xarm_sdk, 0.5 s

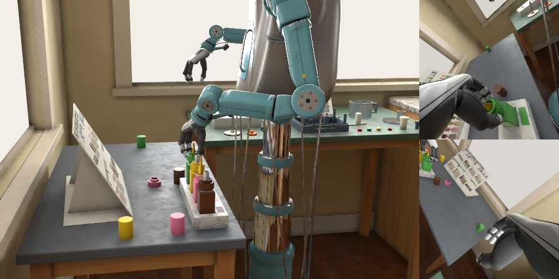R 299 -449 278, 0 0 -100, 87 50 0, 35, tips 16 22 124, 21 72 126, 4 72 125. L 288 180 131, -1 0 -100, -65 76 1, 34, tips 16 -21 125, 21 -70 125, 4 -70 125. Base. Camera 233 1664 588, 0 -96 -26, -100 -1 1
right.set_servo_cartesian([298.9, -448.8, 277.8, 179.8, -0.1, 119.8])
right.set_gripper_position(310)
right.move_thumb(15.6, 21.9, 124.5)
right.move_index(21.2, 71.7, 125.7)
right.move_middle(4.4, 72.2, 125.5)
left.set_servo_cartesian([288.0, 180.0, 131.0, 179.6, -0.5, -139.8])
left.set_gripper_position(303)
left.move_thumb(16.3, -20.9, 124.5)
left.move_index(21.1, -69.9, 125.4)
left.move_middle(3.7, -70.4, 125.1)
base.move(0.0, 0.0, 0.0)

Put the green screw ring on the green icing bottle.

right.set_servo_cartesian([298.9, -448.8, 277.8, 179.7, -0.1, 119.7])
right.set_gripper_position(312)
right.move_thumb(15.8, 21.1, 124.4)
left.set_servo_cartesian([287.7, 180.4, 129.7, 180.0, 0.1, -146.2])
left.set_gripper_position(172)
left.move_thumb(17.3, -49.0, 116.5)
left.move_index(20.2, -51.8, 120.4)
left.move_middle(4.7, -60.4, 122.1)
